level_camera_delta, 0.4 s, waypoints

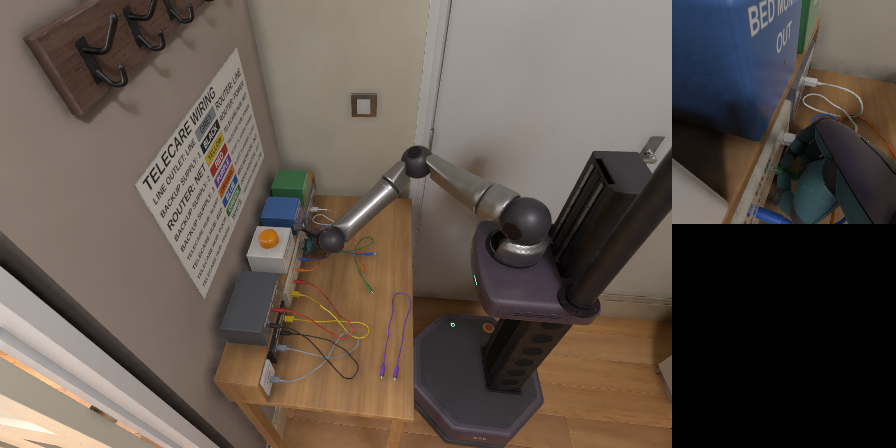R -173 1016 828, -54 84 0, 13 9 99, 0, tips 16 36 107, 18 55 110, 7 45 63, -10 43 56, -22 41 51. Base. Camera 1845, -5 73 68, 100 6 0

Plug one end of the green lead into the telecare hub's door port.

R490499501500500500501t504520487i505480485r500500499l500500500 B500500500
